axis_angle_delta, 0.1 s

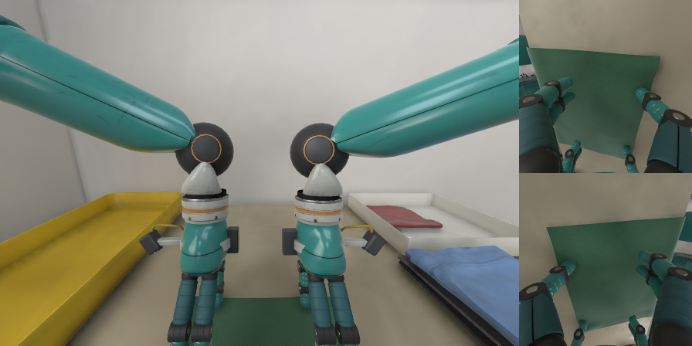R 390 -76 27, -20 0 -98, -98 -2 20, 90, tips 0 -54 145, 12 53 147, -12 53 147. L 391 70 28, -21 -1 -98, 98 0 -21, 89, tips 0 53 145, 12 -53 146, -12 -53 147. Base. Head 0 14. Camera 200 0 289, 97 0 -25, 0 -100 0

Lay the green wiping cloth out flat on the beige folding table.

right position: 1.5 0.1 -0.3; rotation: -0.05 1.00 -0.03 0.3; gripper: 9.4; thumb: 0.0 -0.4 0.0; index: 0.0 0.1 0.0; middle: 0.0 0.0 0.0
left position: 1.5 0.1 -0.3; rotation: -0.08 -0.89 -0.44 0.1; gripper: 9.2; thumb: 0.0 0.3 0.0; index: 0.0 0.0 0.0; middle: 0.0 0.0 0.0
base: 0.0 0.0 0.0
